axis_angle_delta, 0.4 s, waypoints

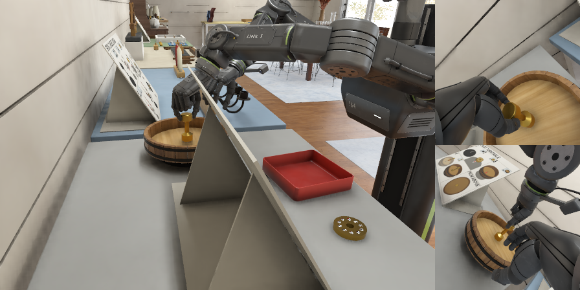R 549 -89 107, 27 21 -94, 74 58 34, 44, tips 13 11 105, 18 67 106, 4 67 105, -11 68 102, -23 70 92. L 657 -5 109, 0 0 -100, -97 -24 0, 14, tips 13 -20 104, 12 -57 105, 6 -38 53, -8 -35 47, -18 -35 43. Base. Camera 758 753 366, -22 -89 -41, -97 23 1

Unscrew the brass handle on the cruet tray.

right position: 0.0 0.0 0.0; gripper: 4.4; thumb: -0.1 0.0 0.0; index: 0.0 0.0 -0.1; middle: 0.0 0.1 0.0; ring: 0.0 -0.1 0.0; little: 0.0 0.0 0.0
left position: 0.0 0.0 0.0; rotation: 0.10 0.97 -0.22 0.1; gripper: 1.8; thumb: 0.0 0.3 0.0; index: 0.0 -0.3 0.0; middle: 0.0 0.0 0.0; ring: 0.0 0.1 0.0; little: 0.0 0.0 0.0
base: 0.0 0.0 0.0
